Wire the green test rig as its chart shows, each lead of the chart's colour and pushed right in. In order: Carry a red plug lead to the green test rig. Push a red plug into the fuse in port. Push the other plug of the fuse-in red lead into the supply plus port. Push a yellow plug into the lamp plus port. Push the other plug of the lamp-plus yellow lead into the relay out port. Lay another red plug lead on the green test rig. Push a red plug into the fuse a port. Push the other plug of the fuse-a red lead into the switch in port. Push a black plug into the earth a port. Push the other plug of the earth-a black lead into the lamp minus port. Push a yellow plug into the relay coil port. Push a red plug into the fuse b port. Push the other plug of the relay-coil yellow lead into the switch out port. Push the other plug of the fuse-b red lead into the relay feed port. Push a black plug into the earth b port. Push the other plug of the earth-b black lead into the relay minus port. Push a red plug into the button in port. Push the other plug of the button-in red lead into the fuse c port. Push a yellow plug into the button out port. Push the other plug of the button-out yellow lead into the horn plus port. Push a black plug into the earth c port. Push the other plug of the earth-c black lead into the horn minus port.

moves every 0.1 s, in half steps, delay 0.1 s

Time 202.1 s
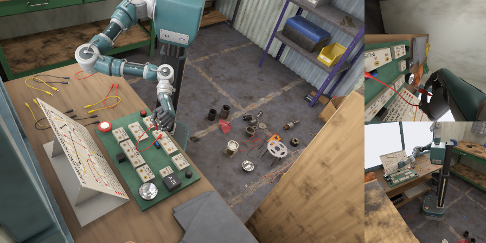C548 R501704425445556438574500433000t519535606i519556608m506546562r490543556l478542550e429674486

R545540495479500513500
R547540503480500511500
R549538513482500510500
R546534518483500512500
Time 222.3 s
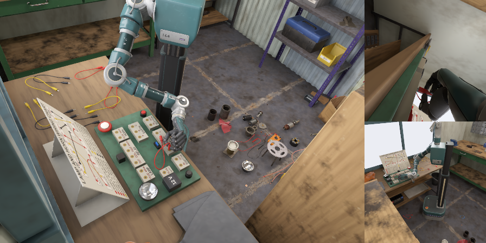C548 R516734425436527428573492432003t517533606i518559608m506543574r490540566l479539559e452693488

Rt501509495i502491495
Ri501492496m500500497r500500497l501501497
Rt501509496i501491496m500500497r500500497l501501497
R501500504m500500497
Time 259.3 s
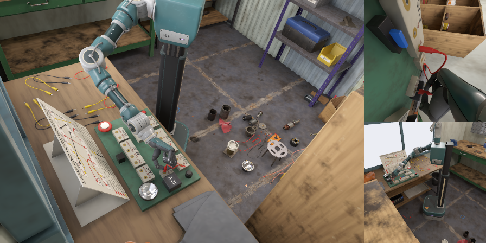C548 R515734397512553416599495511001t516534606i519556608m507545563r489543556l478542551e431675485

Rt502511495i502489494
R503498503t503513494i503488493
Rt503513493
Ri503487492
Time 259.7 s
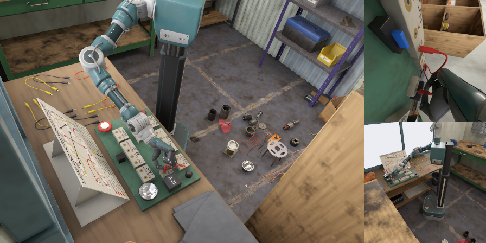C548 R515735397512553416599495511001t517534607i519555608m507545562r490543556l478542551e431676486

hold
R503498503
hold
Rt502512494i502490494l500500499
R503500501t502508496i502492496
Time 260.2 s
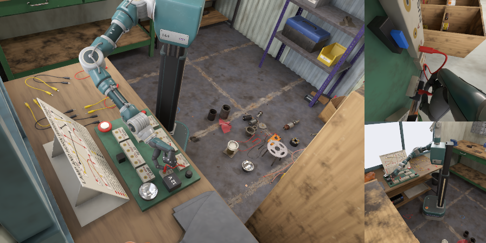C548 R515735397512553416599495511001t517534607i519555608m507545562r490543556l478542551e431676486

hold
hold
R503502503500500500500
Rt501510495i500491494l500500501
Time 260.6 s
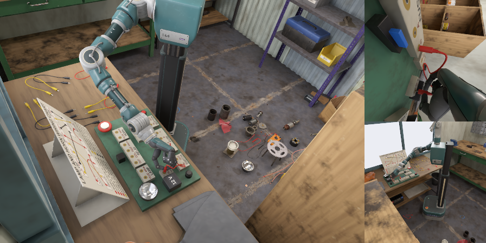C548 R515734397512553416599495511001t517534607i520555608m507545562r490543556l478542550e431675485

Rt502512494i501489493
Rt502513493i502488492
Rt503515492i503487491
Rt503516491i503485490
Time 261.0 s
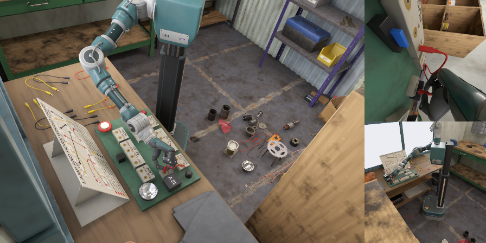C548 R515735397512553416599495511001t517534606i519555608m507545562r490543556l478542551e431675485

Rt503517491
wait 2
R503502503
R503504503
hold
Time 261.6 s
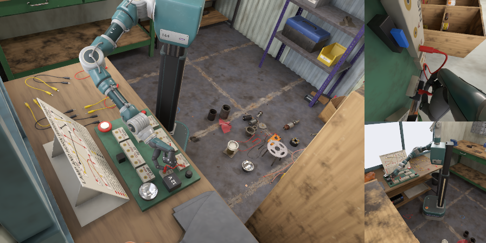C548 R515735397512553416599495511000t517535607i519555608m507545562r490543556l478542551e431675485

hold
hold
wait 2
R503502503
R503504503
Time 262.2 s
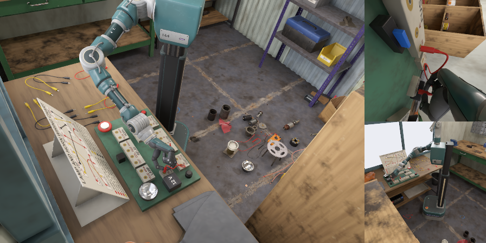C548 R515735397512553416599495511000t517535607i519555608m507545562r490543556l478542551e431675485

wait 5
R503504503
hold
R503506503
hold
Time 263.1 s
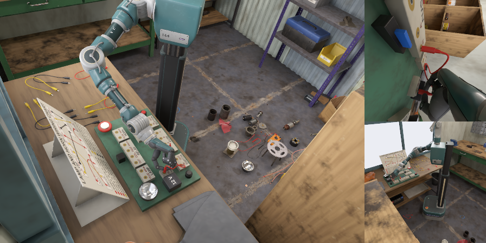C548 R515736397512553416599495511000t517535607i519555608m507545562r490543556l478542551e432674485

R503504503
hold
hold
R503506503
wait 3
R503506503
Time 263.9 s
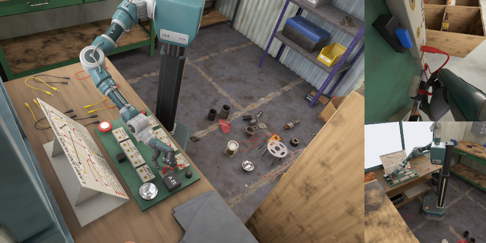C548 R515736397512553416599495511000t517535607i519555608m507545562r490543556l478542551e432674484

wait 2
R501508504
hold
R502508506
hold
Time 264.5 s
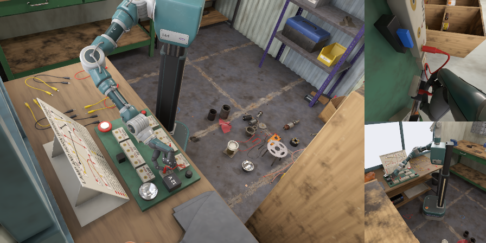C548 R515736397512553416599495511000t516535606i519555608m507545562r490543556l478542551e432674484

hold
hold
hold
R503508503
hold
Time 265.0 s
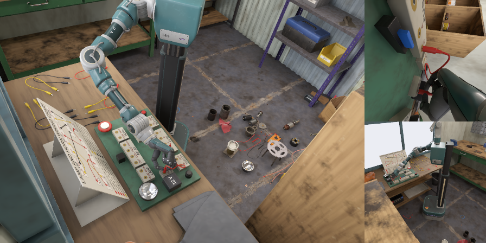C548 R515736397512553416599495511000t516535606i519555608m507545562r490543556l478542551e432674484

R501508504
hold
hold
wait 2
R501510504
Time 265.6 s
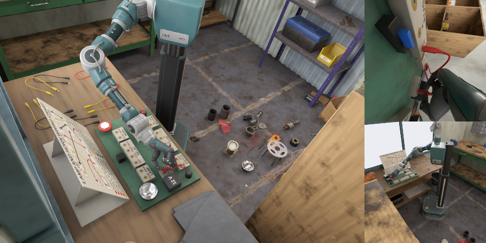C548 R515736397512553416599495511000t516535606i519555608m507545562r490543556l478542551e432674484

R501512504
hold
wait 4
R501512504
R501514504
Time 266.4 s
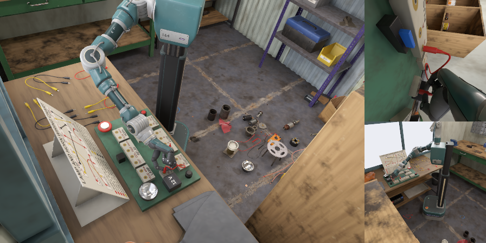C548 R515736397513552416599495511000t516535606i519555608m507545562r490543556l478542551e432673484

hold
hold
hold
hold
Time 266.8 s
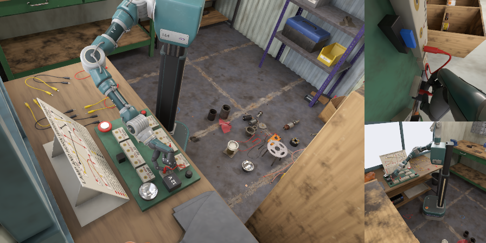C548 R514737397513552416599495511000t516535606i519555608m507545562r490543556l478542551e432673484

hold
R501510504
R501512504
hold
hold
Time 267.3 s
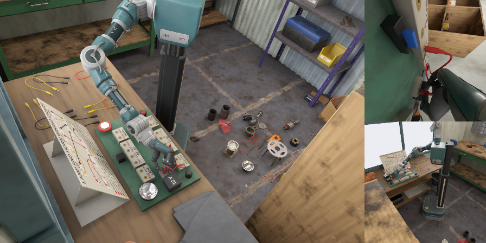C548 R514737397513552416599495511000t516535606i519555608m507545562r490543556l478542551e432673484

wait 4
R503506503
R503504503
hold
R501502504
